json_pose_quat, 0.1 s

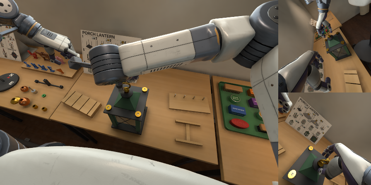R 394 142 1075, -1 0 -100, 100 2 -1, 44, tips 15 18 125, 24 77 126, 6 76 126, -10 41 64, -21 39 58. L 426 393 1104, 0 0 -100, -25 97 0, 37, tips 15 -11 113, 15 -82 113, 6 -43 74, -10 -40 66, -22 -39 60. Base. Head 14 55. Camera 120 16 1450, 56 14 -82, 24 -97 0
{"right": {"position": [0.394, 0.142, 1.075], "rotation": [0.003, -0.699, -0.715, 0.002], "gripper": 0.044, "thumb": [0.015, 0.018, 0.125], "index": [0.024, 0.077, 0.126], "middle": [0.006, 0.076, 0.126], "ring": [-0.010, 0.041, 0.064], "little": [-0.021, 0.039, 0.058]}, "left": {"position": [0.426, 0.393, 1.104], "rotation": [0.000, 0.124, -0.992, -0.001], "gripper": 0.037, "thumb": [0.015, -0.011, 0.113], "index": [0.015, -0.082, 0.113], "middle": [0.006, -0.043, 0.074], "ring": [-0.010, -0.040, 0.066], "little": [-0.022, -0.039, 0.060]}, "base": [0.000, 0.000, 0.000], "head": [0.240, 0.961]}

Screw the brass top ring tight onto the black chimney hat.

{"right": {"position": [0.391, 0.142, 1.075], "rotation": [0.004, -0.505, -0.863, -0.003], "gripper": 0.054, "thumb": [0.015, 0.012, 0.124], "index": [0.024, 0.081, 0.125], "middle": [0.006, 0.081, 0.125], "ring": [-0.010, 0.041, 0.066], "little": [-0.021, 0.039, 0.059]}, "left": {"position": [0.426, 0.394, 1.104], "thumb": [0.016, -0.011, 0.112], "middle": [0.006, -0.043, 0.073], "little": [-0.021, -0.039, 0.059]}}
